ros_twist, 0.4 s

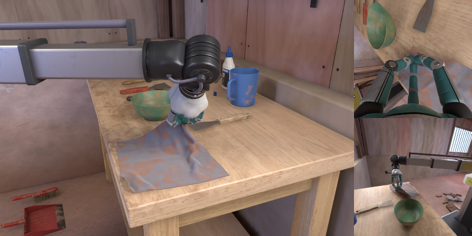R 816 -215 76, 6 66 -75, -7 -74 -67, 2, tips 0 -6 148, 8 6 147, -8 7 147. Camera 575 -876 378, 30 87 -39, 94 -34 -3

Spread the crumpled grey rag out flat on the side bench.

twist: {linear: {x: -0.033, y: -0.154, z: 0.078}, angular: {x: 0.40, y: -0.05, z: 0.00}}
gripper: {position: 0.000}
thumb: {thumb_x: 0.000, thumb_y: 0.000, thumb_z: 0.000}
index: {index_x: 0.000, index_y: 0.000, index_z: 0.000}
middle: {middle_x: 0.000, middle_y: 0.000, middle_z: 0.000}
